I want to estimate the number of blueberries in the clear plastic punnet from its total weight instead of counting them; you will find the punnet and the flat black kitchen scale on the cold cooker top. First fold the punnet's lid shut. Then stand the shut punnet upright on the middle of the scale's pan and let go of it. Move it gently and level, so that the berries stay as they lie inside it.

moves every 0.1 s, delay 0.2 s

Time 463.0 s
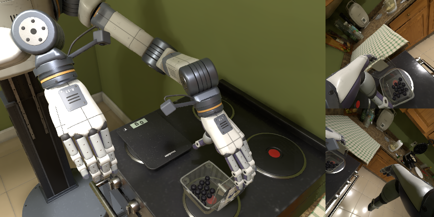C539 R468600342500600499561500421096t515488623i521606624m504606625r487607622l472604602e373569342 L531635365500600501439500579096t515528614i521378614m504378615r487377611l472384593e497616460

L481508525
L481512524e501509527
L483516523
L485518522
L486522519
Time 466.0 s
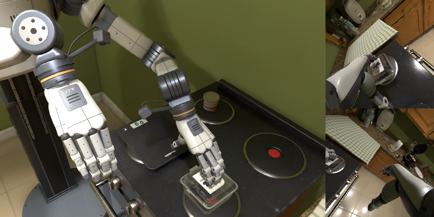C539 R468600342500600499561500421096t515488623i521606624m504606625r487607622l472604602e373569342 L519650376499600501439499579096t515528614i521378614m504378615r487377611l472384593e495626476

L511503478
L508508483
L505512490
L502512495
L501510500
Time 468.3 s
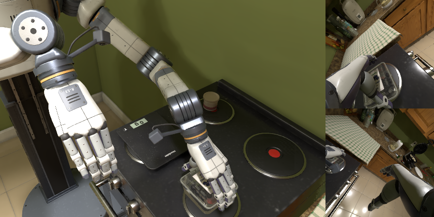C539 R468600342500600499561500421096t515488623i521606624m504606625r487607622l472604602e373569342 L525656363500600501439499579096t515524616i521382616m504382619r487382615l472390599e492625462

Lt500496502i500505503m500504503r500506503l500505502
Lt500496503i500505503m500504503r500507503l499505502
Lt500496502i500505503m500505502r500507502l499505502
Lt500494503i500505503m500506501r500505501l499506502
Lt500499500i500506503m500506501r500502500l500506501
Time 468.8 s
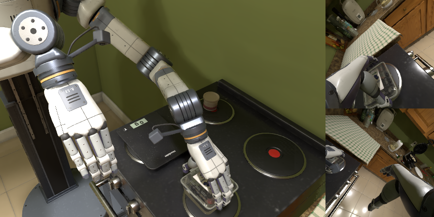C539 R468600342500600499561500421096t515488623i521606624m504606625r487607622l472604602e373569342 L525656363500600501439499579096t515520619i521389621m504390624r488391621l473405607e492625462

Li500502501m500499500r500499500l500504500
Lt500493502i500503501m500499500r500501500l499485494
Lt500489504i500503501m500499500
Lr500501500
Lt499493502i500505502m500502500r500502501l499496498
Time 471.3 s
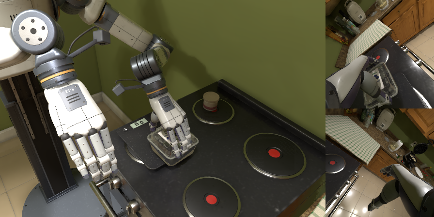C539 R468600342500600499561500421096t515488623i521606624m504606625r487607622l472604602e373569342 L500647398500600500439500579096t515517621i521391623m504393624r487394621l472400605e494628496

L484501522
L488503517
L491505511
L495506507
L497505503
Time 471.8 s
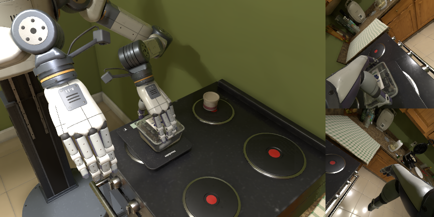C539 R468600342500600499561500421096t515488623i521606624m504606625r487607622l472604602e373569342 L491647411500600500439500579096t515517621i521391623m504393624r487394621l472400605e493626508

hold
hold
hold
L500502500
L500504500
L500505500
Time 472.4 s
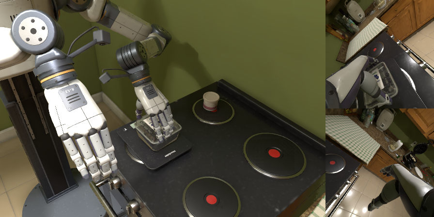C539 R468600342500600499561500421096t515488623i521606624m504606625r487607622l472604602e373569342 L489649413500600501439499579096t515517621i521391623m504393624r487394621l472400605e493626511

L500504500
L500504501
L500503501
hold
L500502500
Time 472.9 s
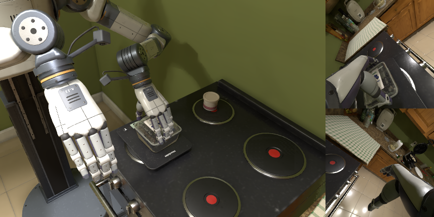C539 R468600342500600499561500421096t515488623i521606624m504606625r487607622l472604602e373569342 L490651413500600501439499579096t515517621i521391623m504393624r487394621l472400605e492626511

hold
hold
L500500500
hold
hold
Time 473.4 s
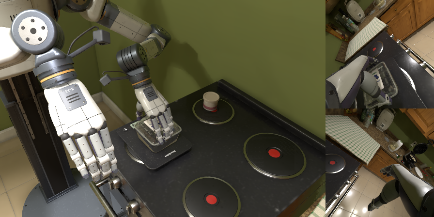C539 R468600342500600499561500421096t515488623i521606624m504606625r487607622l472604602e373569342 L489651413500600500439500579096t515517621i521391623m504393624r487394621l472400605e492626511

hold
Lt499497501i500503501r501502501
Lt500499500i500501500m500501500r500501500l500499500
Lt500502499i500498499m500498499r500498500l500499499
Lt500504498i500496498m500496498r500496498l500497498
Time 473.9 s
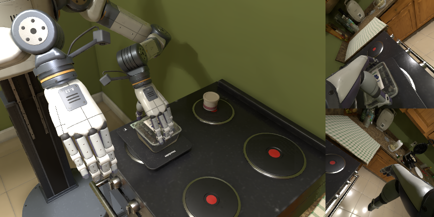C539 R468600342500600499561500421096t515488623i521606624m504606625r487607622l472604602e373569342 L489651413500600501439499579096t515517621i521391623m504393624r487394621l472400605e492626511

Lt500505497i500489493m500491495r500488494l500493496
Lt501512492i500484488m500487492r500490493l499483488
Lt501508495i500489491m500489493r500492494
Lt498504497i500493494r500493495
Lt499499499i500499499l500496496
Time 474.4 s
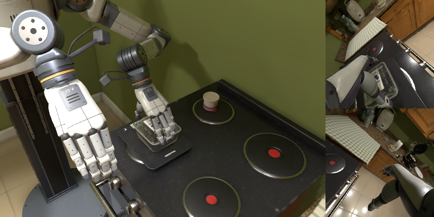C539 R468600342500600499561500421096t515488623i521606624m504606625r487607622l472604602e373569342 L489651413500600501439499579096t515525617i521382619m504384619r487384616l472391599e492626511

Lt500499500
L500499500i500502501
L500496500t500502499
L500489500
L500479500
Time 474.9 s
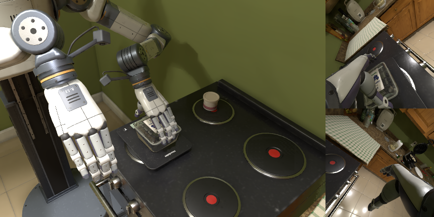C539 R468600342500600499561500421096t515488623i521606624m504606625r487607622l472604602e373569342 L489651413500600501439499579096t515528614i521377613m504378615r487377612l472382592e492626511

L500468499
L501456499
L501452498
L501453498
L501463498
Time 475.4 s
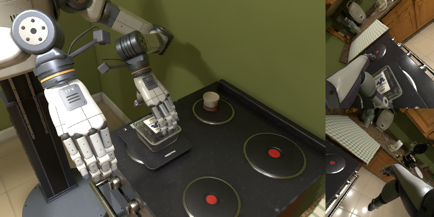C539 R468600342500600499561500421096t515488623i521606624m504606625r487607622l472604602e373569342 L490639413500600501439499579096t515528613i521378614m504378615r487377611l472382592e495623507

L501474498
L501484499
hold
L500498500
hold
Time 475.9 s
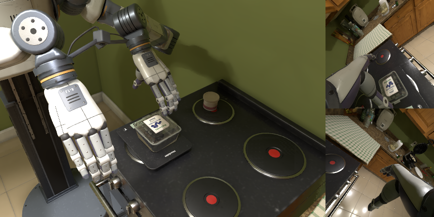C539 R468600342500600499561500421096t515488623i521606624m504606625r487607622l472604602e373569342 L490622412500600501439499579096t515528613i521378614m504378615r487377611l472382592e500619498

hold
hold
hold
hold
hold
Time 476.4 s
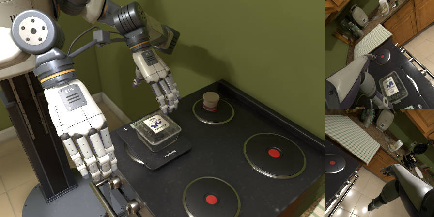C539 R468600342500600499561500421096t515488623i521606624m504606625r487607622l472604602e373569342 L490621412500600501439499579096t515528613i521378614m504378615r487377611l472382592e500619497

hold
hold
hold
hold
hold
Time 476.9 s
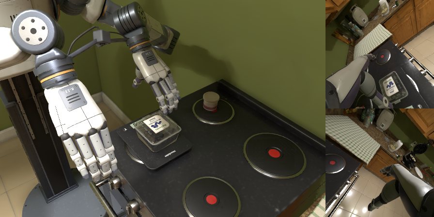C539 R468600342500600499561500421096t515488623i521606624m504606625r487607622l472604602e373569342 L490621412500600501439499579096t515528613i521378614m504378615r487377611l472382592e500619497

done
